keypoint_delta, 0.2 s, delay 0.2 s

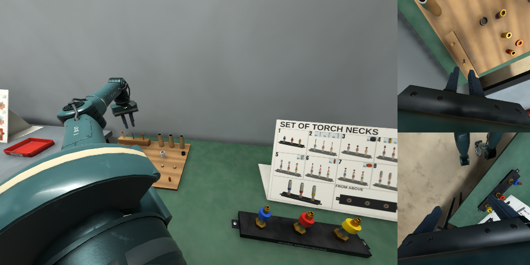R 326 147 -57, 0 100 0, -64 0 77, 110. L -370 353 641, -1 100 0, -77 -1 -64, 22. Base. Head 50 32. Camera 488, 0 53 85, 100 0 0

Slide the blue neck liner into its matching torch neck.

L502521498500500499500499499 B500500500
